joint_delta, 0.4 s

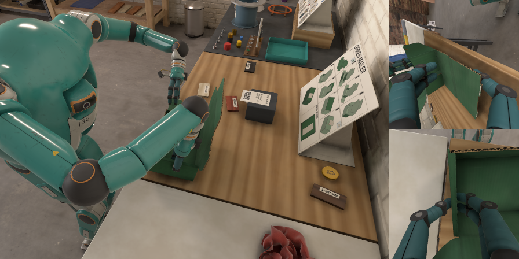R joints 91 45 -62 89 93 -101 -32, 477 -110 76, -23 -2 -97, -9 100 0, 3, tips 0 -10 145, 12 10 146, -12 10 145. L joints 18 66 -5 116 109 -65 -62, 383 218 47, 7 -78 -62, -6 61 -79, 65, tips 0 42 145, 12 -40 147, -12 -40 146. Torso joints 431. Base. Camera 631 -620 742, -14 71 -70, 98 20 1

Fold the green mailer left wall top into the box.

R495509501525488512512497t500525486i500479490m500479489 L500500500501499501500500t500500500i500500500m500500500
